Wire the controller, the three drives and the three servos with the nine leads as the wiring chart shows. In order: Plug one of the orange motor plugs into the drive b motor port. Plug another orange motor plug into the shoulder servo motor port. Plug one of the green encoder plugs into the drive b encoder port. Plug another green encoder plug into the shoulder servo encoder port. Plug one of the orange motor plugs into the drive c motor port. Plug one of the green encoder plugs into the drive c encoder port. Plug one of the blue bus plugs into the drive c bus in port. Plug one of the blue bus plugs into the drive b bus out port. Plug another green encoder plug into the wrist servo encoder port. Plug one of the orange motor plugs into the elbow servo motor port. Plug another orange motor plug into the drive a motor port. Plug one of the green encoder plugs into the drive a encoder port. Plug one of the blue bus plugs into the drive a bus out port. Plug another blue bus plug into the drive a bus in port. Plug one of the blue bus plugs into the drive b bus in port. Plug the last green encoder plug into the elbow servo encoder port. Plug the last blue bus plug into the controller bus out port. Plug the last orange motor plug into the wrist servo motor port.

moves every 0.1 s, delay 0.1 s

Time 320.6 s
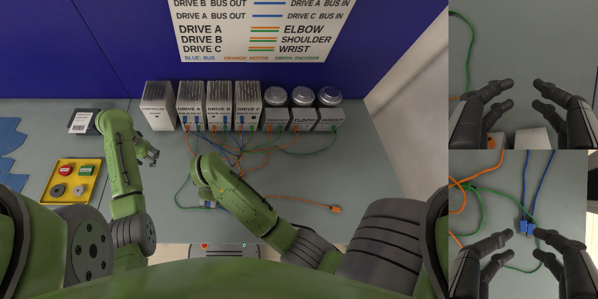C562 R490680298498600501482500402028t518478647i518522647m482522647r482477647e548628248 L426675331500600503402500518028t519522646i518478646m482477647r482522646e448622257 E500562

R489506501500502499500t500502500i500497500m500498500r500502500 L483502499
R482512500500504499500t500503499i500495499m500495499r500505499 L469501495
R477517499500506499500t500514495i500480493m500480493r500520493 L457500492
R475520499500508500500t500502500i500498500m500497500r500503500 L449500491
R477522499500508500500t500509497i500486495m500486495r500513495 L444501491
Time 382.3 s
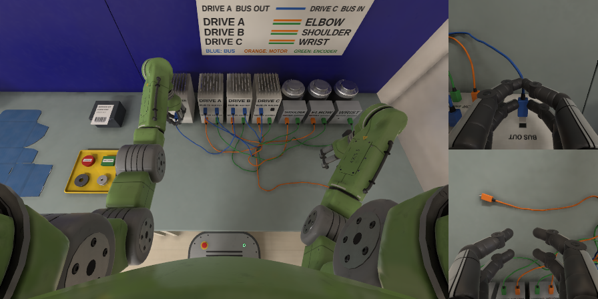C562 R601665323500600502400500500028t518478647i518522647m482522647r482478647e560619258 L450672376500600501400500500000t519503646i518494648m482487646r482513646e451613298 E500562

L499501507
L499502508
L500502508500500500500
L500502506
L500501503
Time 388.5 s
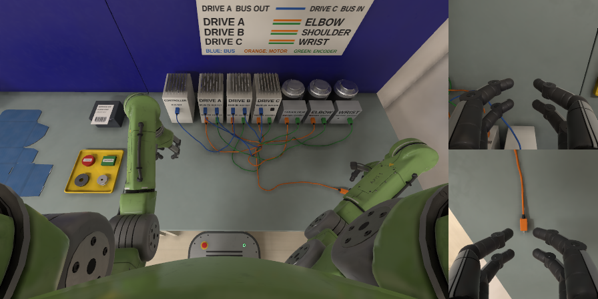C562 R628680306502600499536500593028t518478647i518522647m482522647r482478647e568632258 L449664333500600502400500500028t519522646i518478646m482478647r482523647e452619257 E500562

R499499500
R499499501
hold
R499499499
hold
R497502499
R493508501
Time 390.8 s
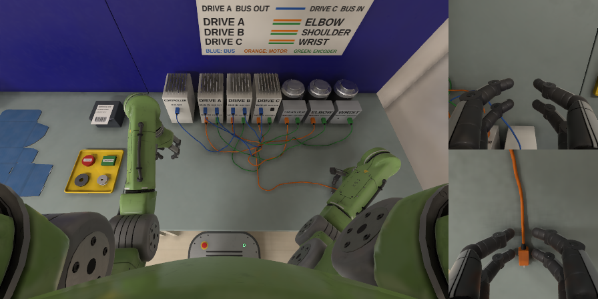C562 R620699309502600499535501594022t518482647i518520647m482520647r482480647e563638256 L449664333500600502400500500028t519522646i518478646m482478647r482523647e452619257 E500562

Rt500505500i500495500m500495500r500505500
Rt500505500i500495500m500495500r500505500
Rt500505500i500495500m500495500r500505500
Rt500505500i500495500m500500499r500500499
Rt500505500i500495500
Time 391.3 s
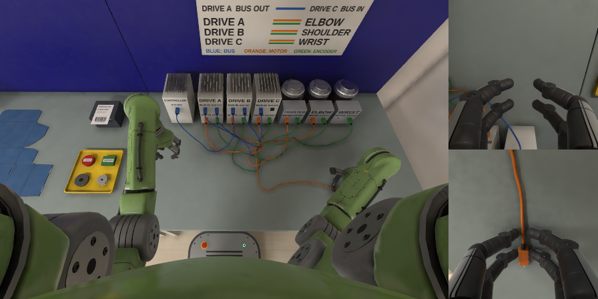C562 R620699309502600499535501594008t518489647i518513647m482515647r482485647e563638256 L449664333500600502400500500028t519522646i518478646m482478647r482523647e452619257 E500562

R499500499t500505500i500495500m500500499r500500499
Rt500505500i500494500
Rt500506499i500494499m500500501r500499500
Rt500507499i500493499
Ri500492499
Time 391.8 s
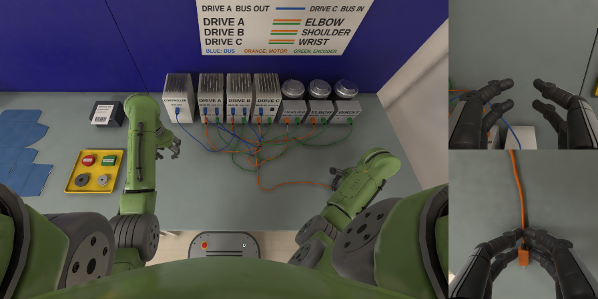C562 R620699309502600499535501594000t518494648i518508648m482516647r482484646e563638256 L449664333500600502400500500028t519522646i518478646m482478647r482523647e452619257 E500562

Rt500512494i500483492m500485494r500514495
Rt500524485i500466478m500467482r500532484
Rt500534475i500453462m500455469r500544471
Rt500535475i500454462r500542471
hold
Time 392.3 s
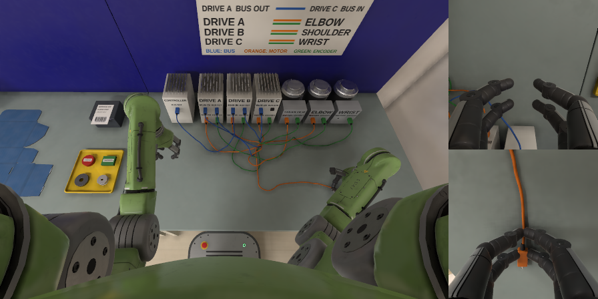C562 R620699309502600499535501594000t518496647i518506648m482511645r482488645e563638256 L449664333500600502400500500028t519522646i518478646m482478647r482523647e452619257 E500562

Rt500532477m500460472
hold
hold
R500491499
R500481500
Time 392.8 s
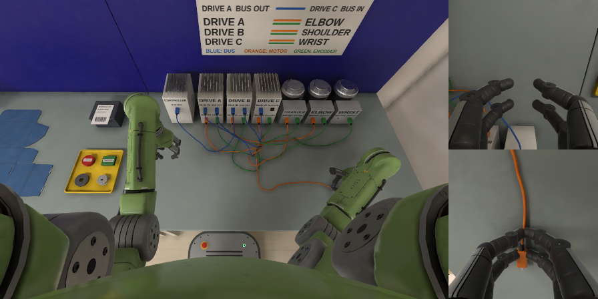C562 R620699309502600499535501594000t518497647i518506648m482510645r482487645e563638256 L449664333500600502400500500028t519522646i518478646m482478647r482523647e452619257 E500562

R498471507501496500500
R497464516500490500500
R496469521500481500500
R496479522500473500500
R496487521500470500500
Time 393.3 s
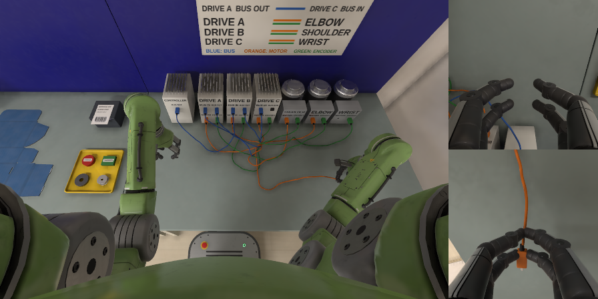C562 R619685315503600500520500598000t518497646i518506648m482510645r482487645e565634260 L449664333500600502400500500028t519522646i518478646m482478647r482523647e452619257 E500562

R496489520500469501500
R496490520500468501500
R497489520500469500500
R496491518500475500500
R497492515501483500500
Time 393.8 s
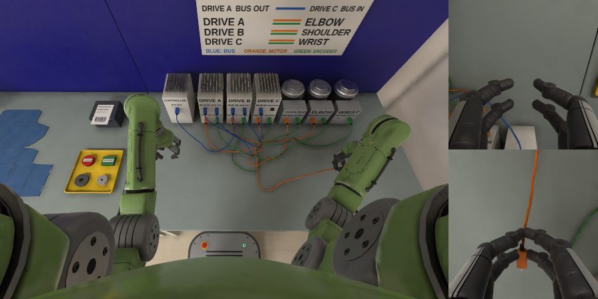C562 R617679325502600500468500595000t518498646i518506648m482510645r482487645e569629267 L449664333500600502400500500028t519522646i518478646m482478647r482523647e452619256 E500562

R498495509501491500500
hold
hold
hold
hold
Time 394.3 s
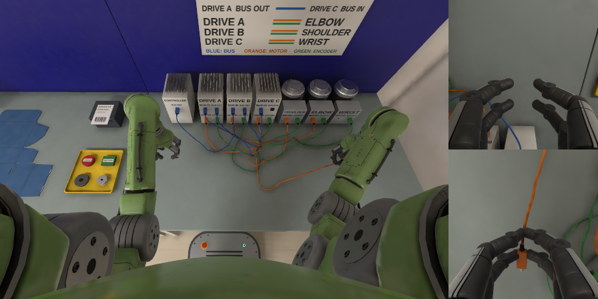C562 R617677331502600501447500585000t518497646i518506648m482510645r482487645e570628269 L449664333500600502400500500028t519522646i518478646m482478647r482523647e452619256 E500562

hold
R499499499 B504496500
B513487500
B524477500
B532468500
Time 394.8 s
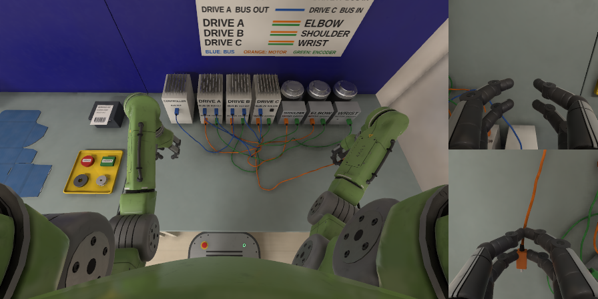C562 R617676332502600502448500585000t518497646i518506648m482510645r482487645e572628272 L449664334500600502400500500028t519522646i518478646m482478647r482523647e454619259 E500562

B536463500
B535465500
B530471500
B519481500
hold
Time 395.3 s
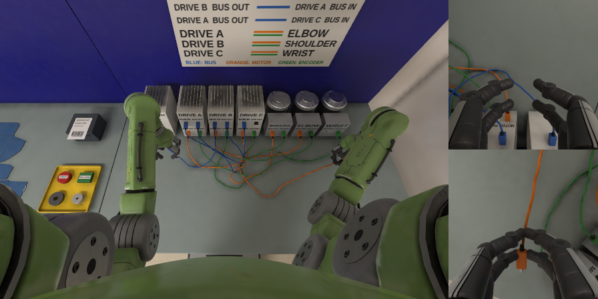C563 R615678330501600501448500585000t518498646i518506648m482510645r482487645e567627267 L448664332499600501400499500028t519522646i518478646m482478647r482523647e449618254 E500562

hold
hold
hold
hold
hold
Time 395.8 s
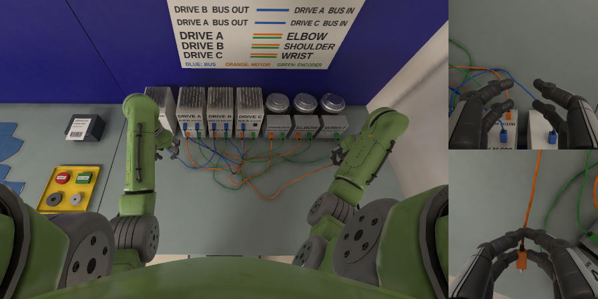C562 R617676332502600502448500585000t518498646i518506648m482510645r482487645e571628271 L449664334501600503400501500028t519522646i518478646m482478647r482523647e454619258 E500562

hold
hold
hold
hold
hold
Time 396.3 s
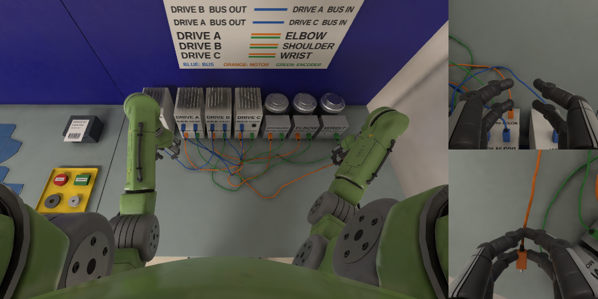C562 R616677331502600501448500585000t518497646i518506648m482510645r482487645e569628268 L448664332500600502400500500028t519522646i518478646m482478647r482523647e451619255 E500562

hold
R500503505500492501500
R500505509499483501500
R500505509499477501500
R499504509499473501500
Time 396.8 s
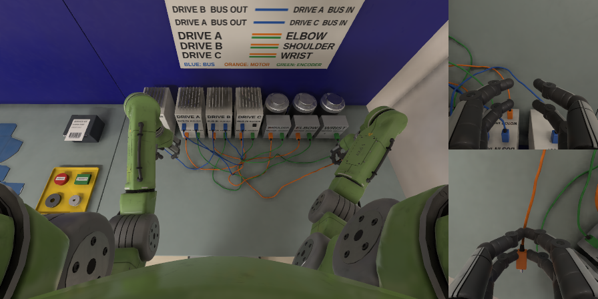C562 R616678333501600501438500578000t519497646i518506648m482510645r482487645e570627271 L449664333500600502400500500028t519522646i518478646m482478647r482523647e452619257 E500562

R499504508499471501500
R499504508499471501500
R499504508499471501500
R499504509498471501500
R500505511498471500500
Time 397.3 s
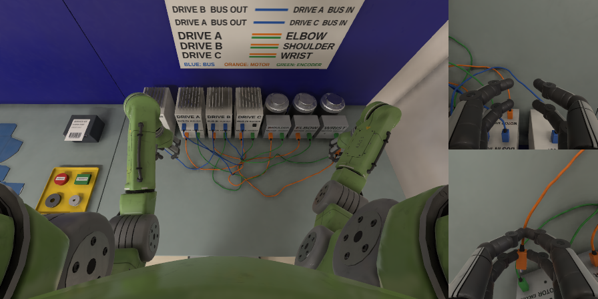C562 R616681338499600498406500535000t519498646i518506648m482510645r482487645e573624276 L449664333500600502400500500028t519522646i518478646m482478647r482523647e452619256 E500562

R500506514499473500500
R499509524499483500500
R499513532500494500500
R499511528
R500506517501500499500
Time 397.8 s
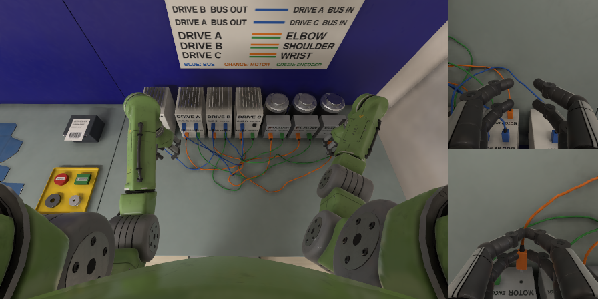C562 R616686349499600494400499498000t519498646i518506648m482510645r482487645e577620287 L449664333500600502400500500028t519522646i518478646m482478647r482523647e452619256 E500562

R499501507
hold
hold
hold
hold
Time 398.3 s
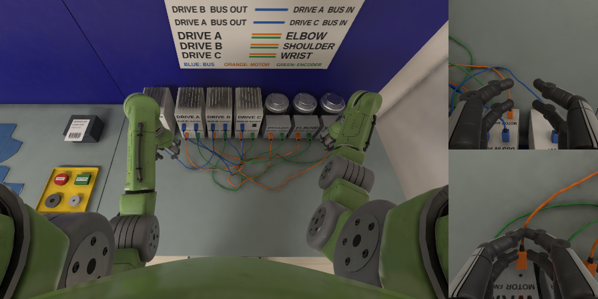C562 R616688354500600495400500498000t519498646i518506648m482510645r482487645e578619290 L449664333500600502400500500028t519522646i518478646m482478647r482523647e452619256 E500562

R500500500
R500503501499500500500
R500504501
R500502504
R500501506
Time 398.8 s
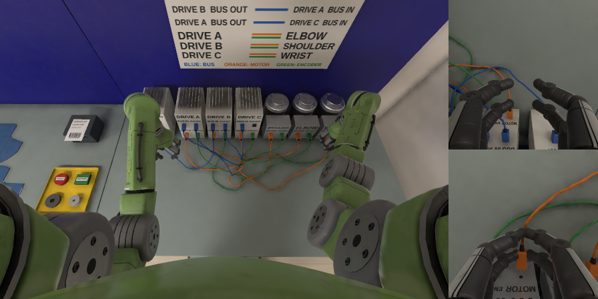C562 R616689355500600494400500498000t519498646i518506648m482510645r482487645e578619291 L449664333500600502400500500028t519522646i518478646m482478647r482523647e452619256 E500562

R499500507500500500500
R499501506
R499502505
R499501504
R500498503
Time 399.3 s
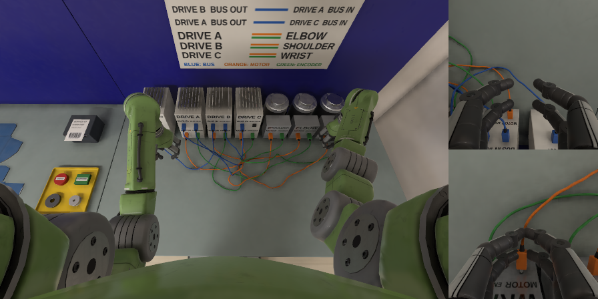C562 R616691358500600493400500498000t519498646i518506648m482510645r482487645e579617295 L449664333500600502400500500028t519522646i518478646m482478647r482523647e452619256 E500562

R499495503
R499495503
R499496504
R499497506r500542471
R499497506
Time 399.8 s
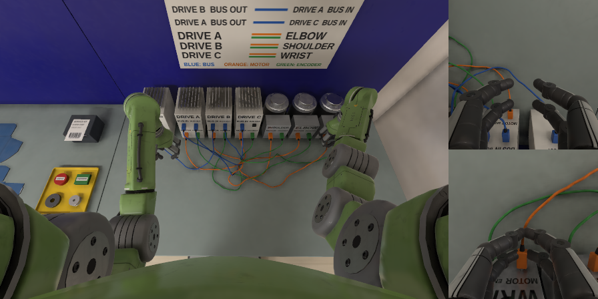C562 R617690360500600493400500498000t519498646i518506648m482511645r482487646e580615298 L449664333500600502400500500028t519522646i518478646m482478647r482523647e452619256 E500562

R499497506
R499496508
R499496509
R499497508
Rr500543470
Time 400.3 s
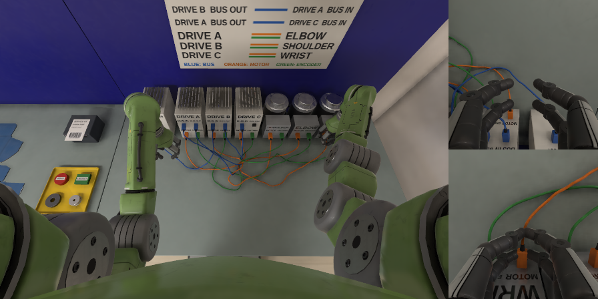C562 R617690362500600492400500498000t519498646i518506648m482511645r482486646e581614300 L449664333500600502400500500028t519522646i518478646m482478647r482523647e452619257 E500562

hold
R499497502
R498497499
R498497498m500459471
hold
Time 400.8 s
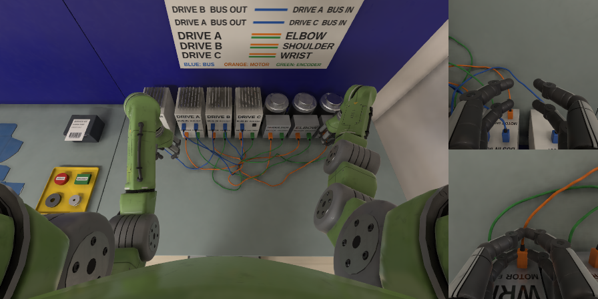C562 R617690362500600493400500498000t519498646i518506648m482511645r482486646e580614299 L449664333500600502400500500028t519522646i518478646m482478647r482523647e452619257 E500562

hold
hold
R499498498500500500500r500544469
hold
hold
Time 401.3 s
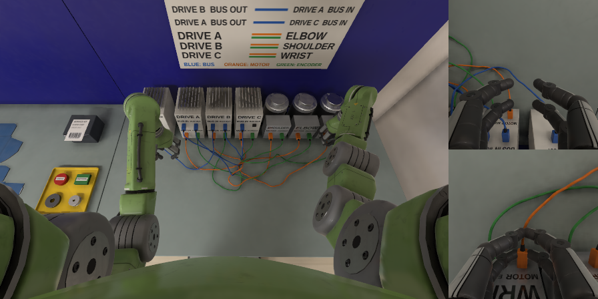C562 R617690361500600493400500498000t519498646i518507648m482511645r482485646e580615298 L449664333500600502400500500028t519522646i518478646m482478647r482523647e452619256 E500562

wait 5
Rt499531478i500455464m500460472r500543470
Rt500519487i500468478m500471483r500532482
Rt500496497i500495494m500494496r500510495
Rt500482500i500514499m500509501r500494500
R499499498t500480501i500517499m500511501r500492500
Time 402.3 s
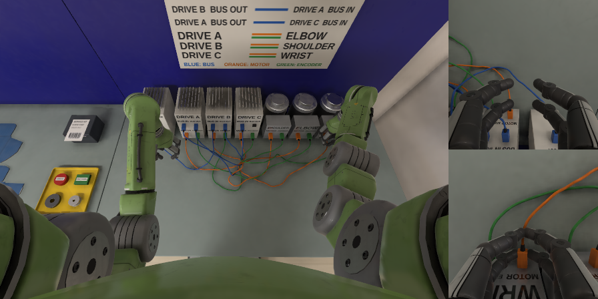C562 R617690361500600493400500498000t519496646i518506647m482512646r482485647e580615298 L449664332500600502400500500028t519522646i518478646m482478647r482523647e452619256 E500562

Ri500520501m500512501r500492500
Rt500494501i500509501m500507501
Rm500502500r500499500
R499497499i500499500m500499500 L496499500
R499489495 L484497501
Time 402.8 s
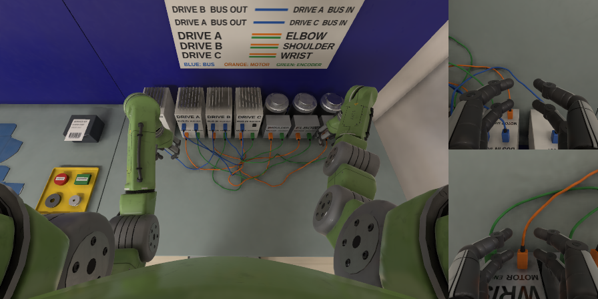C562 R617690361500600493400500498031t519477647i518524647m482524647r482477647e580615298 L449664333500600502400500500028t519522646i518478646m482478647r482523647e452619256 E500562

R499481488i500499500 L469494501
R499475473501500500500 L455492501
R500472459 L445491501
R505472452501500500500 L442490501
R509472452502500501500 L446490502
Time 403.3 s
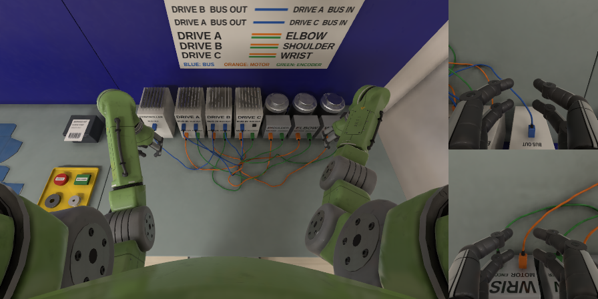C562 R617680350500600495400500498029t519477647i518523647m482523646r482478647e577618287 L430661334501600502400501500028t519522646i518478646m482478647r482523647e448617260 E500562

R512471453503500501500 L460493502
R514471454503500500500 L477496501
R516471455502500500500 L490497500501500501500
R516472458501500501500
R511479469501500501500
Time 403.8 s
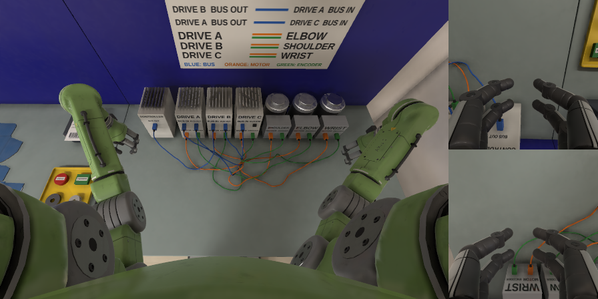C562 R624664326501600502400501498029t519477647i518522647m482522646r482478647e573619269 L413658335501600502400501500028t519522646i518478646m482478647r482523647e443616266 E500562

R506488481
R503495491
hold
hold
hold
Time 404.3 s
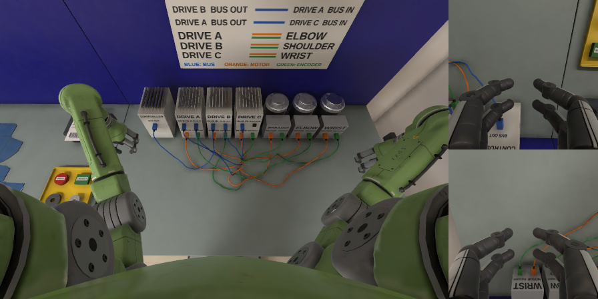C562 R627658317500600503400500498029t519477647i518522647m482522646r482478647e573616265 L412658335500600503400500500028t519522646i518478646m482478647r482523647e443616266 E500562

hold
hold
hold
hold
hold
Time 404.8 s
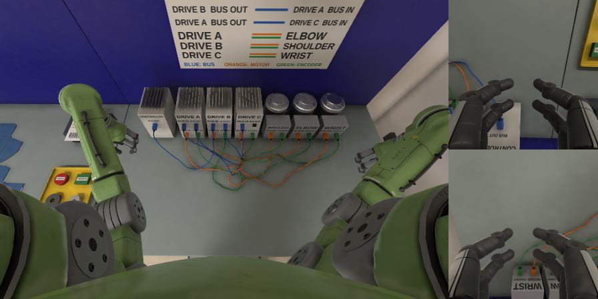C562 R627658317500600503400500498029t519477647i518522647m482522646r482478647e573616265 L412658335500600503400500500028t519522646i518478646m482478647r482523647e443616266 E500562

hold
hold
hold
hold
hold
